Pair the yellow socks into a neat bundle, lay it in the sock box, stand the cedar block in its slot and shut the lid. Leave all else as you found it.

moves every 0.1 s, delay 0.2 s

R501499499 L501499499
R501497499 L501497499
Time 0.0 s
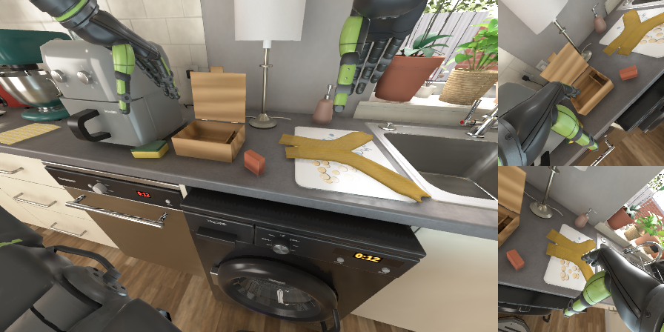C536 R537515321500600500547500588096t515488623i521606624m504606625r487607622l472604602e580503258 L449522340500600500453500411096t515512623i521394624m504394625r487393622l472396602e388523290 E527536

R501491499e499491501 L501490499e500492500
R501483499e500483501 L501482499e499484500
R501476499e499477500 L501476499e500478500
R501473500e496476500 L501473500e501476499
R500474500e496477500 L501473500e501476500
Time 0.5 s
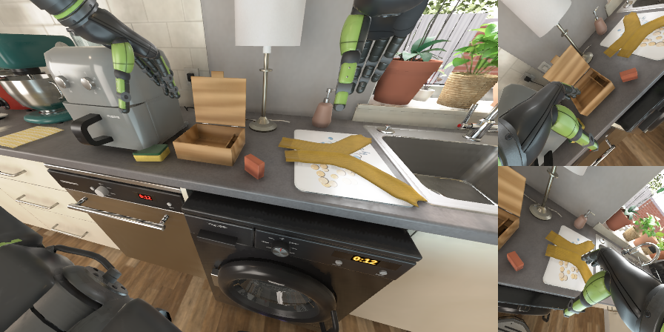C536 R537515321500600500547500589096t515488623i521606624m504606625r487607622l472604602e580504258 L449522339500600500453500411096t515512623i521394624m504394625r487393622l472396602e388523290 E527536

R501477499e498478500 L501477499e500479500
R501480499e500480500 L501480499e499482500
R501480499e500480500 L501479499e499481500
R501481499e500480501 L501480499e499482501
R501486499e503483501 L501486499e497487502
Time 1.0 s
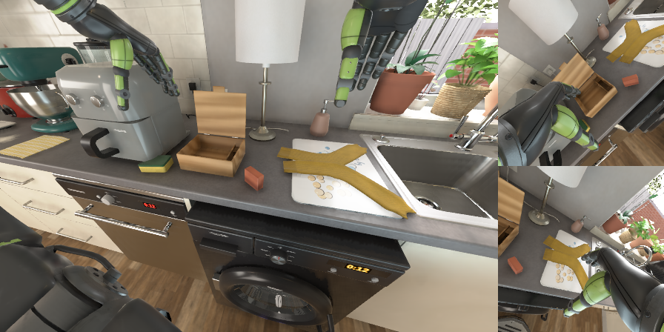C536 R537514322500600500547500589096t515488623i521606624m504606625r487607622l472604602e579503258 L449521340500600500453500411096t515512623i521394624m504394625r487393622l472396602e388522289 E527536

R501494499
hold
hold
hold
hold
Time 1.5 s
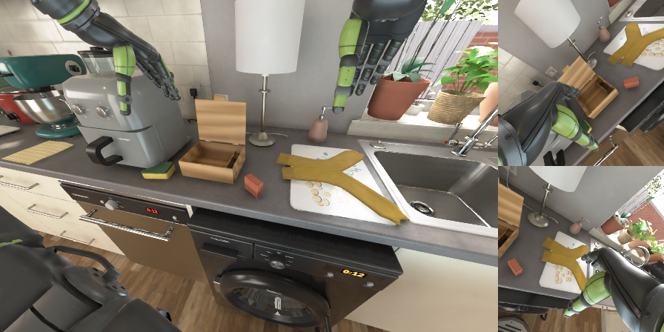C536 R537516322500600500547500588096t515488623i521606624m504606625r487607622l472604602e580503258 L449523340500600500453500412096t515512623i521394624m504394625r487393622l472396602e387523290 E527536

B501500502
B504497512
B509493529
B515490546
B518488556
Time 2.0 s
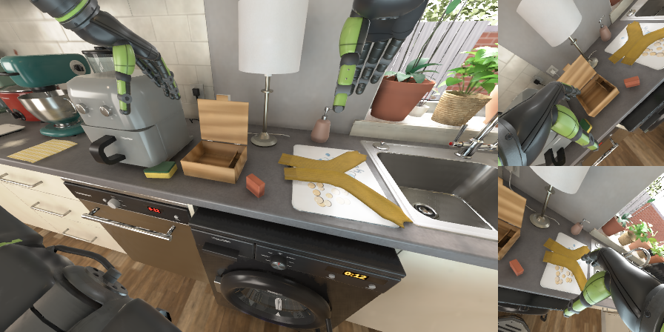C536 R537515321500600500547500588096t515488623i521606624m504606625r487607622l472604602e580503257 L449523340500600500453500411096t515512623i521394624m504394625r487393622l472396602e388523291 E527536

B519487558
B516489551
B512492538
B506496519
hold
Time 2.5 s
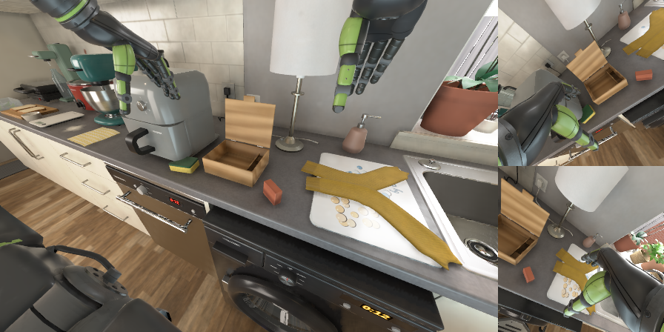C536 R537516322500600500547500588096t515488623i521606624m504606625r487607622l472604602e579503257 L449522340500600500453500411096t515512623i521394624m504394625r487393622l472396602e387523291 E527536

hold
hold
hold
hold
hold
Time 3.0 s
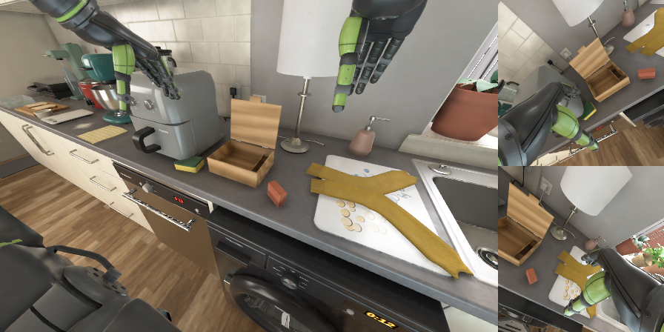C536 R537515321500600500547500588096t515488623i521606624m504606625r487607622l472604602e580503258 L449522340500600500453500411096t515512623i521394624m504394625r487393622l472396602e388523290 E527536

hold
hold
E494501
E473505
E442511
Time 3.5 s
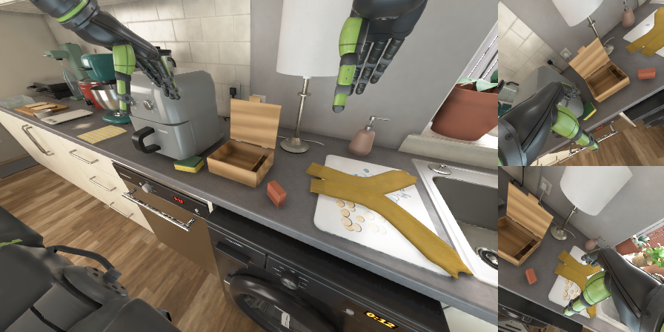C536 R537515322500600500546500589096t515488623i521606624m504606625r487607622l472604602e580503258 L449522340500600500454500411096t515512623i521394624m504394625r487393622l472396602e388523290 E527536

E413516
E400518
E409517
E437512
hold
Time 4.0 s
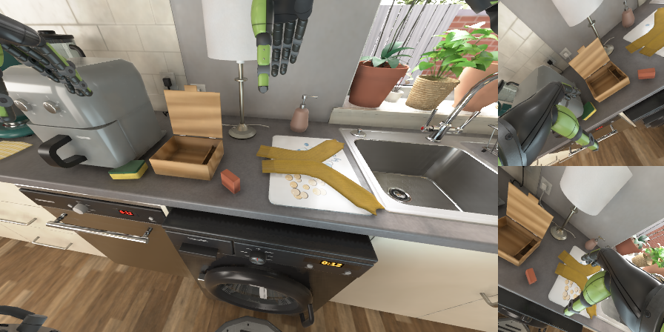C540 R501514330500600500512500599096t515488623i521606624m504606625r487607622l472604602e563502286 L412521315500600500488500401096t515512623i521394624m504394625r487393622l472396602e373521247 E506540

hold
hold
hold
hold
hold
R515512502500503500500t500503501i500497501m500497500r500497500l500498501e518498498
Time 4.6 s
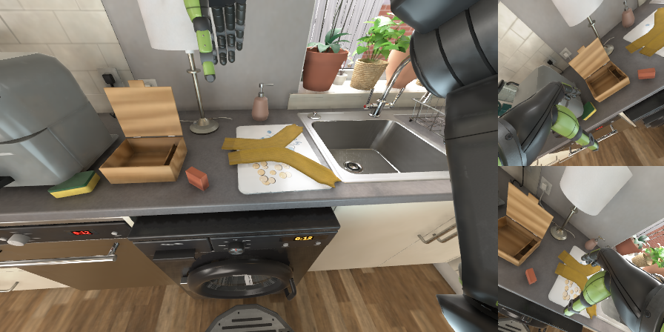C542 R484513329500600500495500600096t515488623i521606624m504606625r487607622l472604602e553501296 L399520301500600500505500400096t515512623i521394624m504394625r487393622l472396602e371521227 E497542

R529525505500505500500t500511501i500488501m500488500r500488500l500491505e536496494
R537530506500506500500t500512501m500488500r500488500l500492504e541496491
R537531506500506501500t500512500i500489500m500488500r500489500l501493503e537503495
R535531505500506500500t500511500i500489500m500488500r500488500l501489503e533510500
R533530506500506500500t500512500i500488500m500488500r500488500l500487502
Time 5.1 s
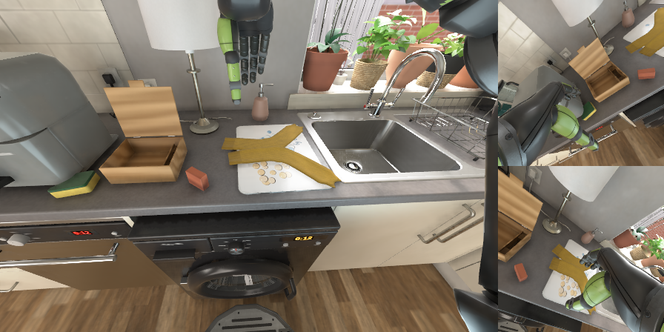C542 R496524331500600500503500600079t515500625i521594625m504595625r488595622l472595607e565500294 L399520300500600500505500400096t515512623i521394624m504394625r487393622l472396602e371521227 E497542

R533530506500507500500t500512500i500489500m500488500r500488500l499490500
R535531506500507500500t500510500i500491500m500494500r500494500l499494499
R537532505499506500500i500497500r500494500l500498499
R537531503500506500500t500501500i500497500m500496500l500498500
R536531503500506500500t500504499i500495499m500497499l500499500
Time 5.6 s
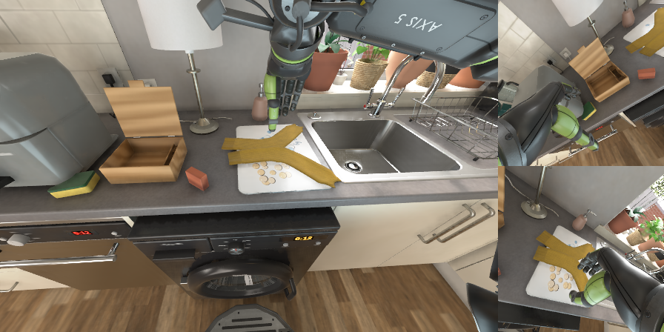C542 R514541335500600500515500599046t515517625i521577626m504579625r488579622l472579609e583508294 L399520300500600500505500400096t515512623i521394624m504394625r487393622l472396602e371521227 E497542

R535531504500506500500t501516497i500489498m500494499
R535531504500506499500t500505500i500497500m500499500
R535531503500506499500t500496501i500504501
R535531504500506500500e525518488
R535531505500506500500
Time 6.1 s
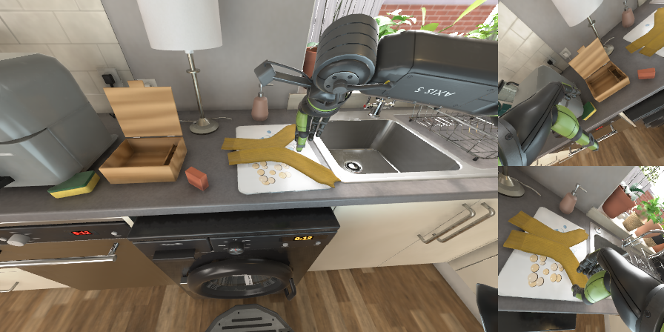C542 R532558337500600501525499597031t515526624i521570625m504574625r488576622l472577609e599519292 L399520300500600500505500400096t515512623i521394624m504394625r487393622l472396602e371521227 E497542

R536530506500506500500
R534528505500506500500
R521517503500504500500
R507505501
hold
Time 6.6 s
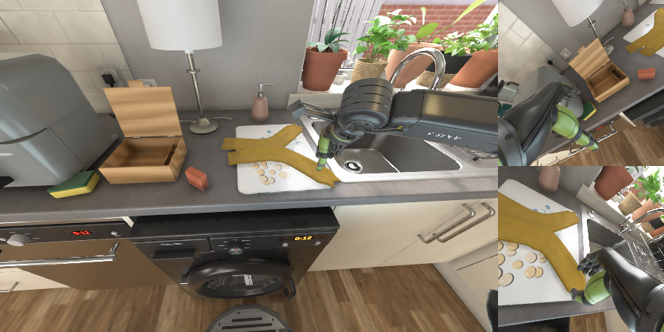C542 R550575339500600500536500593040t515520624i521574626m504575625r488576622l472577609e611530285 L399520300500600500505500400096t515512623i521394624m504394625r487393622l472396602e371521227 E497542

hold
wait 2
R501499499
R501498499
hold
R501499500
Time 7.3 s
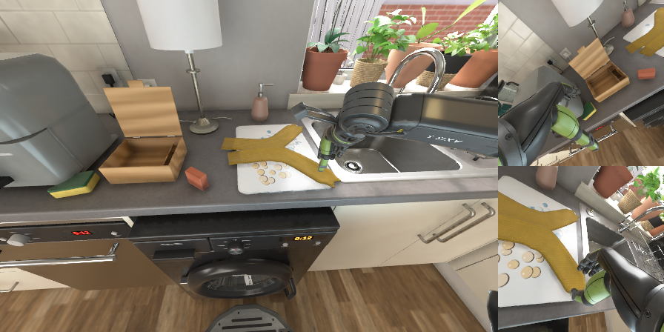C542 R551575339500600500536500593040t515520624i521574626m504575625r488576622l472577609e612531284 L399520300500600500505500400096t515512623i521394624m504394625r487393622l472396602e371521227 E497542

hold
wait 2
L499500500500499499500
L496502499501498497500
L492504499501497496500
L488506500501496494500e495513496
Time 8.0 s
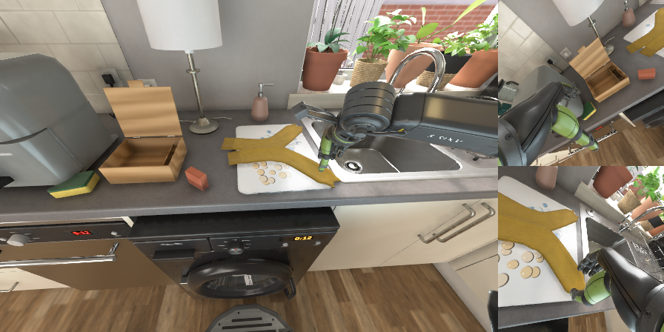C542 R551575339500600500536500593040t515520624i521574626m504575625r488576622l472577609e612531284 L398520301501600500506500400096t515512623i521394624m504394625r487393622l472396602e371521227 E497542

L486508501501495492500e495515495
L485511501501494490500e493521496
L485515503501494489500e492526499
L485517506501494487500e492529501
L487520509501494486500e493530504
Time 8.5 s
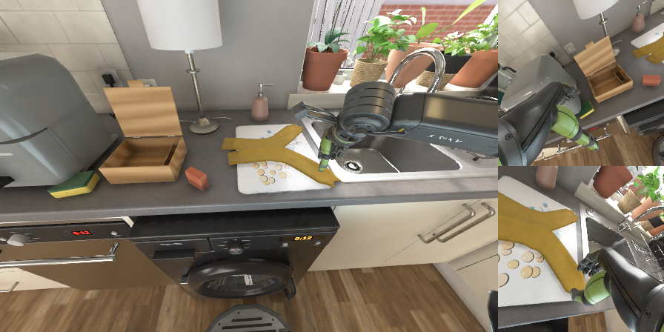C542 R551575339500600500536500593040t515520624i521574626m504575625r488576622l472577609e612531284 L392526301516599503515500401096t515512623i521394624m504394625r487393622l472396602e368529225 E497542

L491522513501495485500e494532508
L496524517500496485500e495534514
L502525521499498484500e498534519
Re500500500 L510525526499499485500e499533525
L519523531498501486500e501531531
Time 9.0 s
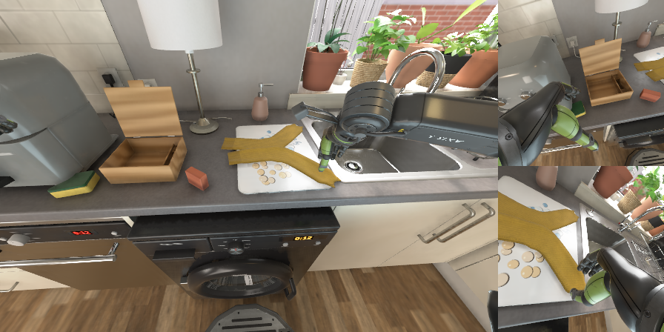C542 R551575339500600500536500593040t515520624i521574626m504575625r488576622l472577609e612531284 L388537308542590506523496403096t515512623i521394624m504394625r487393622l472396602e364546229 E497542

L528519535498503487500e505526539
L536518538497505490500e508521542
L544518540498507493500e512517546
L550516541498509497500e515511547
L555513539499509501500e518504548
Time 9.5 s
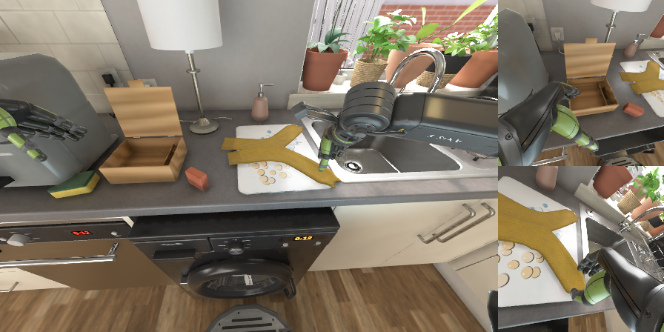C542 R551575339500600500536500593040t515520624i521574626m504575625r488576622l472577609e612531284 L402549326563578499516486402096t515512623i521394624m504394625r487393622l472396602e366562247 E497542

L560510536500510504500e521499547
L564508531501510506500e524494546
L565505527502510508500e525487542
L564503522503510511500e528481541
L561501517504509512500e528476536
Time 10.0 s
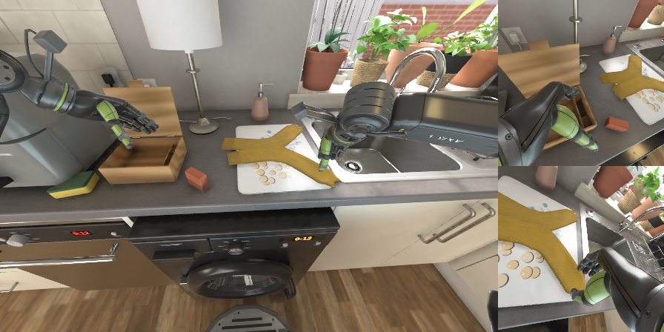C542 R551575339500600500536500593040t515520624i521574626m504575625r488576622l472577609e612531284 L433556345557581486498485401096t515512623i521394624m504394625r487393622l472396602e377563273 E497542

L558501513505508513500e528475532
L554500510506508514500e529474527
L548500507506507514500e529473523
L542500505506506514500e526473517
L536501503507505513500e527474515
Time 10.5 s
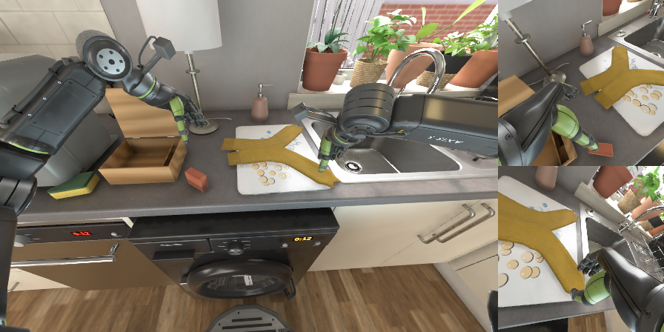C542 R551575339500600500536500593040t515520624i521574626m504575625r488576622l472577609e612531283 L464558354533593485484490402096t515512623i521394624m504394625r487393622l472396602e392551292 E497542

L530498503507504512500e525477512
L524499502506503511500e522480509
L518500501506503510500e518482506
L514500501505502508500e513486503
L510499500504502506500e512489503
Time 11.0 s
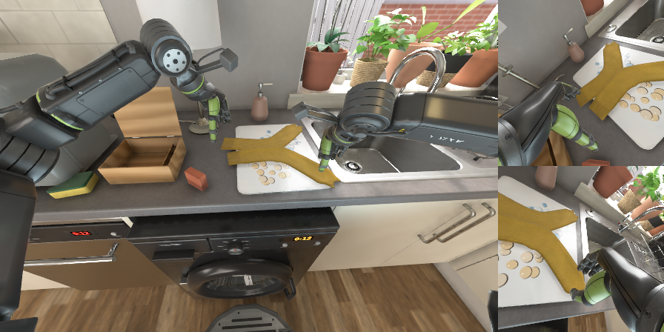C542 R551575339500600500536500593040t515520624i521574626m504575625r488576622l472577609e612531283 L480558356509599494477496403096t515512623i521394624m504394625r487393622l472396602e406537299 E497542

L507498500503501504500e509492502
L503499499502500502500e505495501
L500499499501500501500
hold
hold
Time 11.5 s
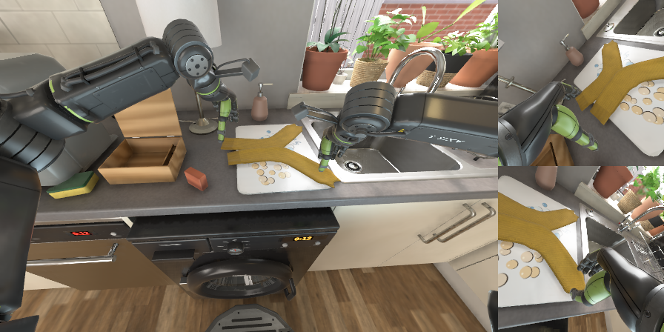C542 R551575339500600500536500593040t515520624i521574626m504575625r488576622l472577609e612531283 L484558357500600500476500403096t515512623i521394624m504394625r487393622l472396602e411531300 E497542

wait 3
L498498498
hold
L499498498
hold
hold
R499503500 L503512502t500494501i500506501m500507500r500507500l500505503
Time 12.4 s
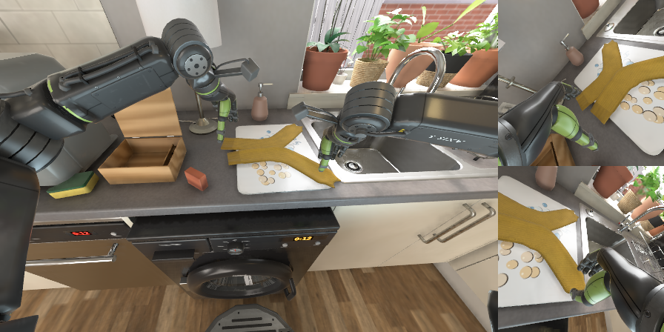C542 R551575339500600500536500593040t515520624i521574626m504575625r488576622l472577609e612531283 L484558357500600500475500403096t515512623i521394624m504394625r487393622l472396602e411531300 E497542

R498507500501500499500 L507524505501500500500t500489501i500512501m500512500r500512500l500509505
R498509501 L510529505501500499500t500487501i500514501m500512500r500512500l501509504
R498509501501500500500 L510527505502499499500t500488500i500511500m500512500r500512500l501510504
R498508500502500500500 L510527504t500488500i500511500m500512500r500512500l500508503
R499509500 L511527504t500488500i500511500m500512500r500512500l500516502
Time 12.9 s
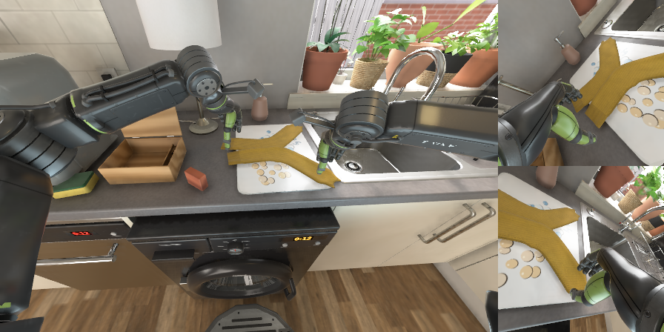C542 R551578340500600501536499593040t515520624i521574626m504575625r488576622l472577609e612532284 L487568359501600501476501403077t515499625i521409626m504406625r488406622l472405607e412536302 E497542

R499509500501500499500 L511528505501500500500t500488500i500511500m500512500r500512500e508512505
R499509500501501499500 L510527505502499499500t500497500i500501500m500501500r500505500l500505499
R499513500 L506524502t501487498i500506499m500503499r500505500l500501499
R499517499 L501521500t500497500i500503500m500504500
R499515499 L499516499i500502500m500501500
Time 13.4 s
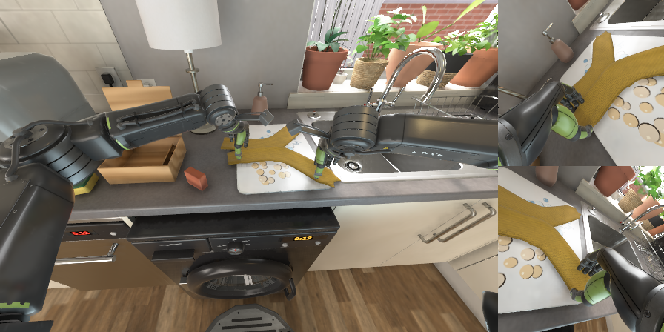C542 R550583340501600503537497593040t515520624i521574626m504575625r488576622l472577609e611534285 L493582362501600503477503403048t515485624i521422626m504422625r488422622l473422609e416542305 E497542

R500510499 L499510499t500490498i500507499m500504499
L499504499t500501500i500501500m500502500
hold
R499500499 Lm500500501
Rt499499500
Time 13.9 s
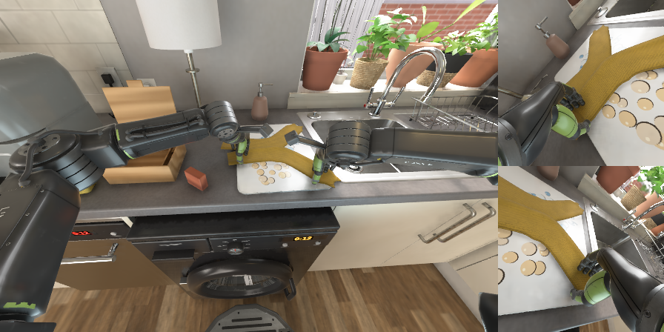C542 R550589341501600503537497593040t515520624i521574626m504575625r488576622l472577609e612537286 L493590362501600503477504403035t515477624i521428625m504426625r488425622l473423609e416547305 E497542

hold
R499501499 L499500499
R499503499t500502500i500497500m500498500r500497500l500498500e500497500 L499501499t500498500i500503500m500503500r500503500l500503500
R499504499t500505500i500494500m500495500r500495500l500496500e499498501 L499502499t500495500i500505500m500505500r500505500l500506500
Rr500495500l500496500 Li500505500m500505500r500505500
Ri500494500m500495500r500495500l500496500 Li500505500m500505500r500505500l500505500
Rt501505500i500494500m500495500r500495500l500495500 L500502500t500496500i500505500m500505500r500505500l500505500
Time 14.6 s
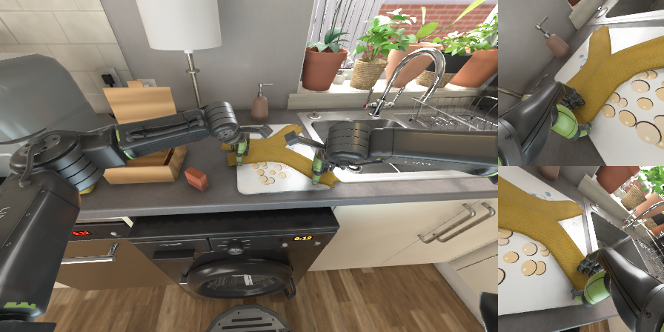C542 R550590341501600503537496593037t515520624i521572626m504572625r488573622l472575609e612536286 L493590362501600504477504403037t515480624i521429625m504428625r488428622l473426609e416547306 E497542

Ri500494500r500495500l500495500 Lt500495500i500505500m500505500r500505500l500505500
Rt501506500i500493500m500495500r500495500l500495500 Li500506500m500505500r500505500l500505500
Rt501507500i500493500r500495500l500494500 Lt500494500i500506500m500505500r500505500l500505500
Ri500493499m500496500r500495500l500494500 Lt500494500i500506500m500505500r500505500l500505500
Rt501509499i500493499m500496500r500494500l500494500 Lt500494500i500506500m500505500r500505500l500505500
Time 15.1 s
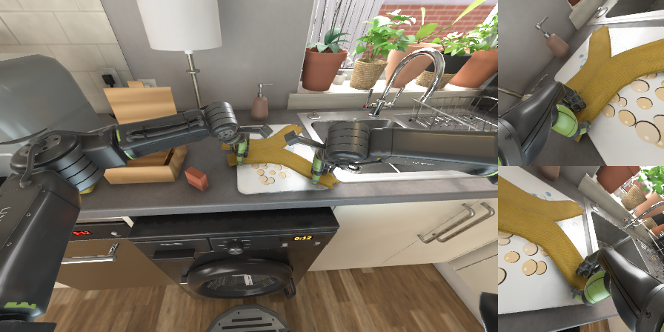C542 R550590341501600503537497593027t514521625i521563626m504565625r488565622l472568609e612536287 L493590362501600503477504403025t515476625i521437626m504436625r488436622l472434609e416547306 E497542

Rt501510499i500494499m500496500r500494500l500494500 Lt500493500i500506500m500505500r500505500l500505500
Rt501510499i500495500m500496500r500494500l501494500 Lt500493500i500506500m500505500r500505500l500505500
R501504500501500499500t501509499i500495500m500496500r500494500l501494500 Lt500493500i500507500m500505500r500505500l500505500
Rt501510499i500495500m500496500r500494500l500494500 Lt500493500i500507499m500506500r500506500l500505500
Ri500495499m500496500r500494500l500494500 Lt500492499i500506498m500506499r500506500l500505500
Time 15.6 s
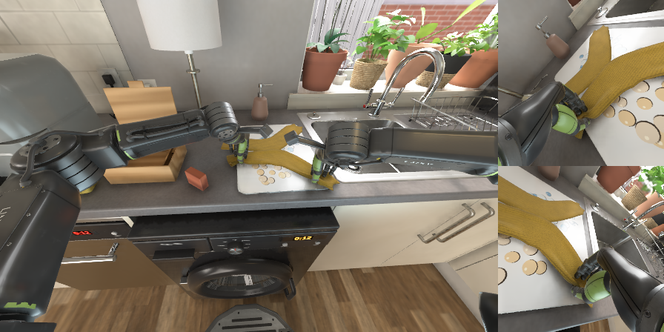C542 R550590341501600503537497593016t514525625i521553625m504558625r488556622l472558610e612536287 L493590362501600504477504403009t515469625i521445626m504444626r488444622l472442609e416547306 E497542

Rt500509499i500496499m500496500r500495499l500495500 Lt500490499m500506500r500506500l501505500
Rt500509499m500496500 Lt500492498m500502499l501504500
Rt500509499m500496500r500499500 Lt501480493i499510496m500505497
Rt500508499m500496500 Lt503469487i498516493m501508495
Rt500509499m500496500 Lt504463483i497520491m501510495
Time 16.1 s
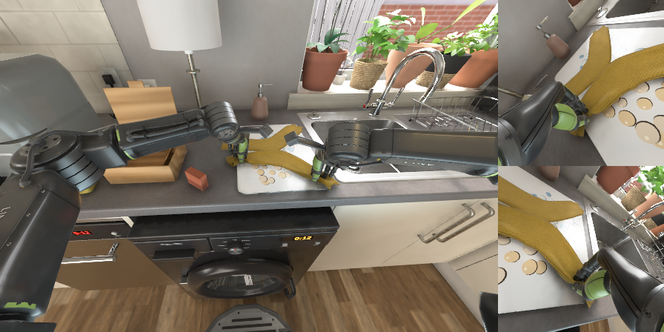C542 R550590341501600504537496593003t515532625i521548625m504552625r487547621l472549610e612536287 L493590362501600504477504403002t515466626i522449626m504449626r487452622l472450609e416547306 E497542

Rt500510499
Rt500510499
Rt501512498
Rt501513498
Rt502519494i499493497m500496498 L500502500
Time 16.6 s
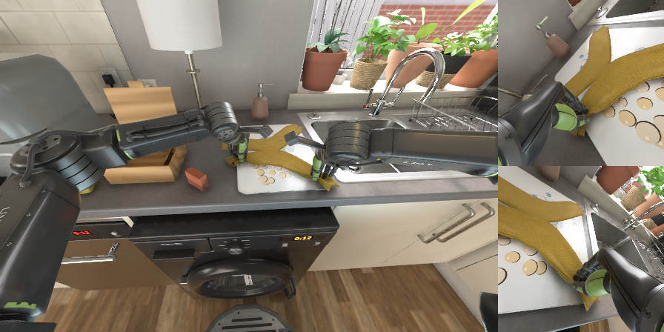C542 R550590341501600504537496593000t514534626i521549625m504548626r487547622l472549610e612536287 L493590362501600504477504403000t515465626i521450625m504449626r487453622l473451609e416547306 E497542

R501503500t503531488i498486494m501492496 L500501500
Rt505539481i497481491m501490494 L500500500
R501502500 L500499500
hold
Rm502490495
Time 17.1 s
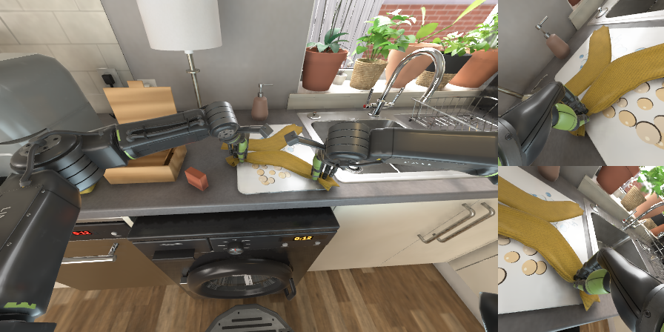C542 R550590341501600504537496593000t514537626i521549625m504548626r487547622l472549610e612536287 L493590362501600503477504403000t515465626i521450625m504450626r487453622l473451609e416547306 E497542

hold
hold
R500495500 L499493500
R501488500500499500500 L499487501500499501500
R500483500500498500500 L500484500
R500482501500498500500 L500482500500499500500
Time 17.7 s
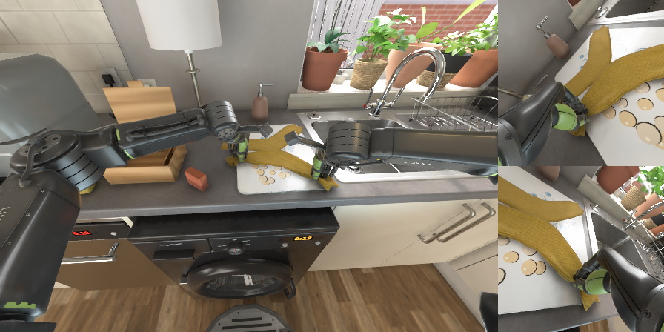C542 R550589341501600503537496593000t514538626i522549625m502547625r487547622l472549610e612536286 L493589362501600503477504403000t515465626i521450625m504450626r487453622l473451609e416547305 E497542

R499478508500496500500 L498479502500497500500
R498475515501494500500 L497476505501496500500
R499474518501493499500 L498474506501496500500e506483499
R501474518501493499500 L498474506501495500500
R501474517501493500500 L498473505501495500500
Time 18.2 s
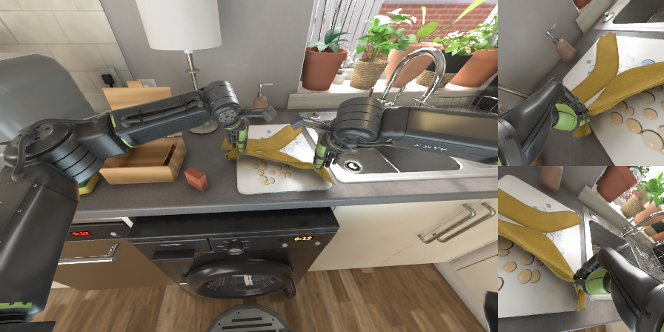C542 R550579344501600504531496595000t514538626i522549625m502547625r487547622l472549610e612533285 L493579364500600504481504402000t515465626i521450625m504450626r488453622l473451609e419542306 E497542

R502473517502493500500 L499474504501496500500
R501475521502493500500 L498476505501495499500
R500478525502493500500 L497477507501495499500
R499478528502493500500 L497478509502495500500
R499478529502492500500e488492509 L497478510502494500500
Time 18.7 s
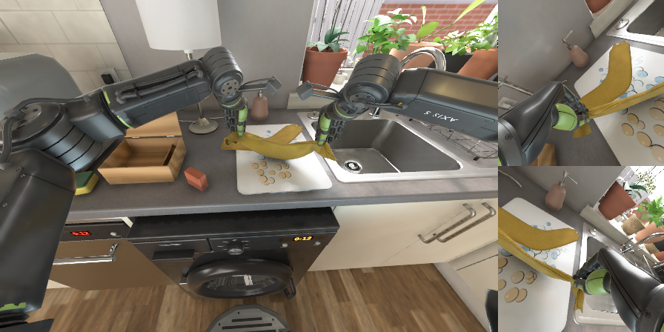C542 R552565355501600506518494598000t514538626i522549625m502547625r487547622l472549610e610529285 L492565367500600505490505401000t515465626i521450625m504450626r488453622l473451609e423534305 E497542

R499477528502492500500 L498478509502494500500
R499478526502493500500 L498478508502495500500
R498486515 L498487504
R498494504501499500500 L498495501501499500500
hold
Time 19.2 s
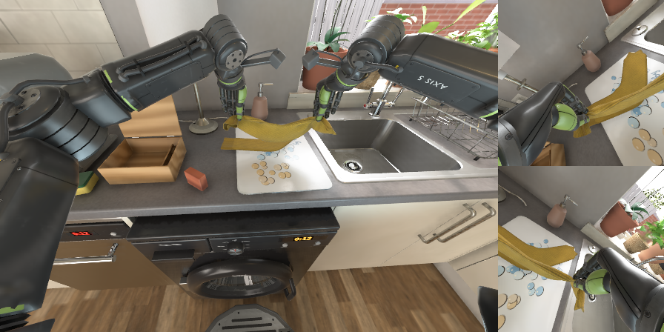C542 R552554371500600508504492600000t514539626i522549625m502547625r487547622l472549610e604526290 L492554373500600508500508400000t515465626i521450625m504449626r488453622l473451609e428528305 E497542

hold
hold
hold
hold
R498499498
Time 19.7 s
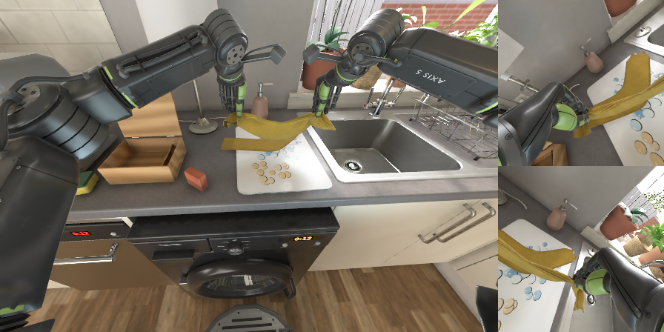C542 R551553372500600509503491600000t514539626i522549625m502547625r487547622l472549610e603526290 L491553373500600509501509400000t515465626i521450625m504449626r488453622l473451609e429528305 E497542

hold
hold
hold
hold
hold
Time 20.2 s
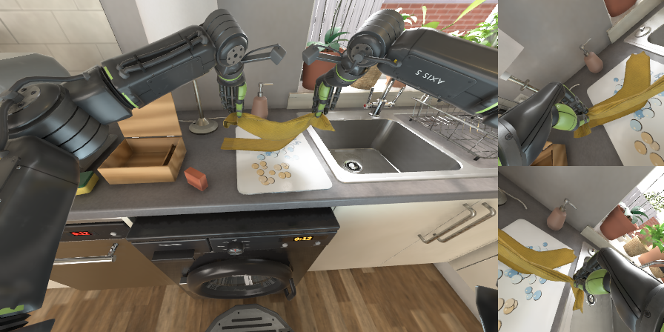C542 R551553372500600509503491600000t514539626i522549625m502547625r487547622l472549610e603526290 L491553373500600509501509400000t515465626i521450625m504449626r488453622l473451609e429528305 E497542

hold
R498504509500494499500 L502503492499496500500
R498509518500488499500 L505508486498492500500
R500511521500486500500 L508510485498491500500
R500510520501486501500 L508511485498490499500
R499510520501485500500 L507510484497490499500e509498501
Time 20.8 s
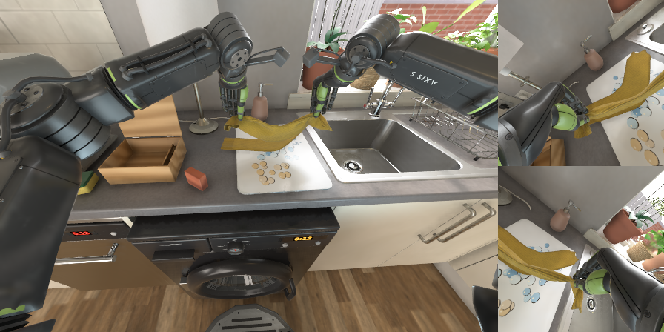C542 R551555376500600508494492599000t514539626i522549625m502547625r487547622l472549610e602527292 L493555371499600507507507400000t515465626i521450625m504449626r488453622l473451609e430528305 E497542

R498511520501486500500 L505510486497491500500
R497516516500492500500 L502515494m501510495
R496520512501497500500 L498521505
R493517515502500500500 L494519516m500510495
R491512521502500501500 L491514522
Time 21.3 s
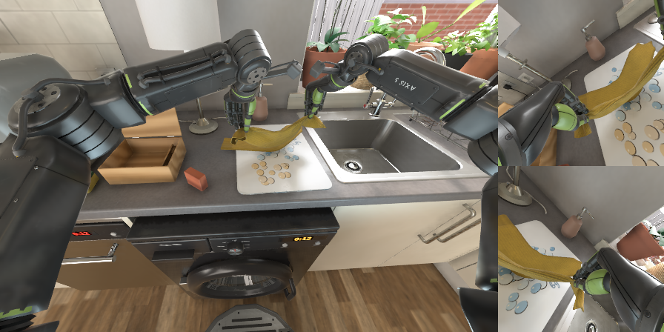C542 R551561386498600508472491596000t514539626i522549625m502547625r487547622l472549610e598533297 L496561364499600503522503402000t515465626i521450625m504449626r488453622l473451609e433529306 E497542

R490513524502500501500 L490514524
R490517524503500501500 L489518524
R490521523503501500500 L490520524
R491523522503501500500 L491522523t505463483
R493523519 L492522519
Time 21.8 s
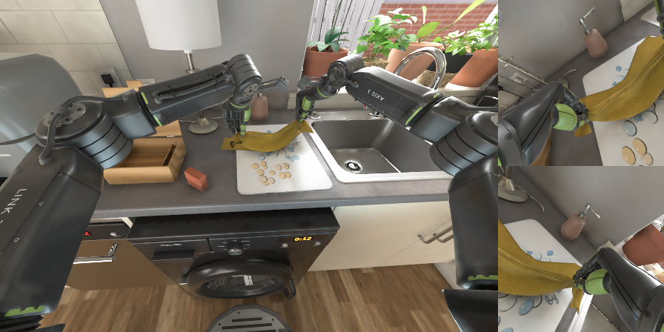C542 R547572399496599511471488595000t514539626i522549625m502547625r487547622l472549610e591538303 L492572376499600503522503402000t514465626i521450625m504449626r488453622l473451609e434535307 E497542

R495522515502500500500 L493522515e503511501
R496519511 L494519511
R497515508 L495514507
R497507504501500501500 L496508503
hold
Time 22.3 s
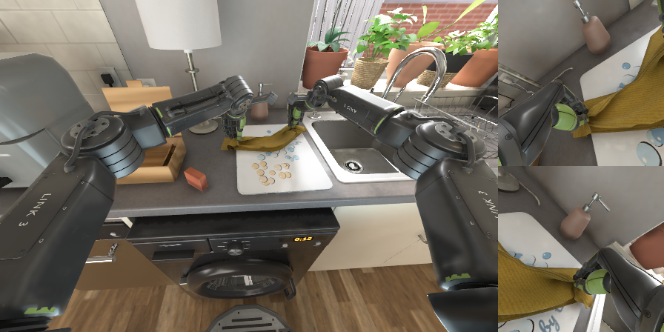C542 R544585409496599514471486595000t514539626i522549625m502547625r487547622l472549610e582545309 L489584386499600503522503402000t515464626i521450625m504449626r488453622l473451609e437542309 E497542

R499498498501500500500
hold
hold
R498499500t505535483m503491495 L498499502
R497499501t504528488i497487494m502494496r500502500l500502500e493496502 L497500504t503471488i498514494m500506496r500498500l499498500
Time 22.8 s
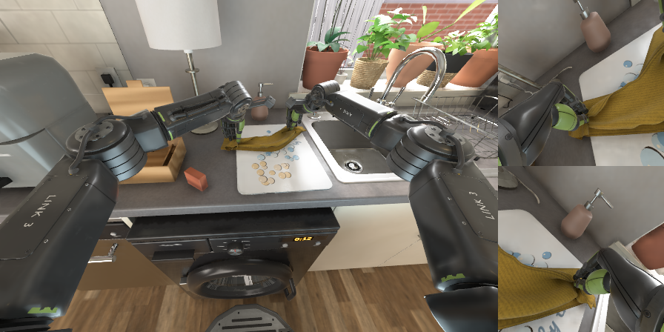C542 R543587410496599515471484595000t514539626i522549625m502547625r487547622l472549610e581547309 L488586387499600503522503402000t515464626i521450625m504449626r488453622l473451609e437543309 E497542

R496499500t502505496i499504499m501509499r500510500l498512501 L497500505t501494496i500495499m500491499r500488500l498488501
R497498500t501486499i500518501m500518501r500523500l499522500 L497499504t501511499i500482501m500482500r500478500l500479501
Rt501482499i499519500m501522501r500521501l500518500 Lt501515499i500482500r500484500l500484500
Rt501482500i498517500m501515500r500511500l501509499 L499499500t500515500i499484499m500488500r500492499l501493499
Rt500493500i499508499m500506499r500504499l501505499 Lt500506500i500493499m500495500r500494500l501494499
